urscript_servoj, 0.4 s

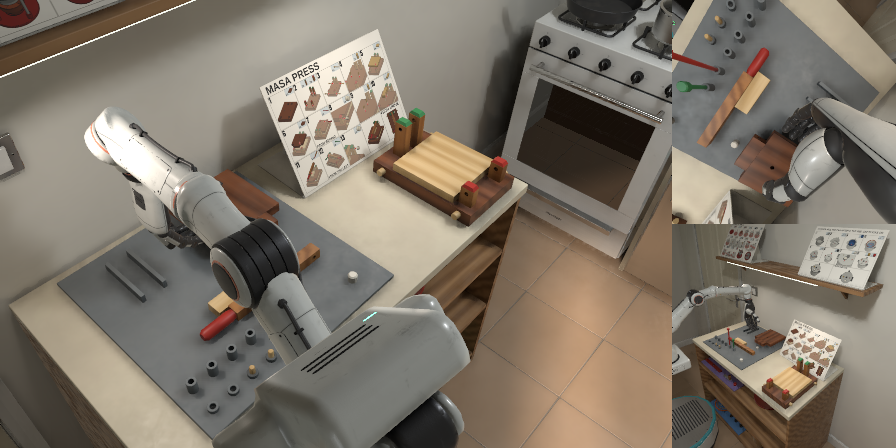R joints 3 44 53 -47 98 -123, 730 -167 158, 3 -81 -58, -3 58 -81, 103, tips 21 6 176, 30 131 178, 6 128 178, -18 128 172, -39 138 151. Torso joints 480. Base. Camera -141 305 1070, 50 -50 -71, -70 -71 1
servoj([0.0523, 0.7728, 0.9276, -0.8257, 1.7117, -2.1479])
rq_move(63)
set_thumb([0.021, 0.006, 0.176])
set_index([0.030, 0.131, 0.178])
set_middle([0.006, 0.128, 0.178])
set_ring([-0.018, 0.128, 0.172])
set_little([-0.039, 0.138, 0.151])
set_torso([0.480])
set_base([0.000, 0.000, 0.0000])

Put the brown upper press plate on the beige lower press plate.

servoj([0.0700, 1.0047, 0.6343, -0.8407, 1.7681, -2.2169])
set_thumb([0.021, 0.005, 0.176])
set_index([0.030, 0.132, 0.178])
set_little([-0.039, 0.141, 0.149])
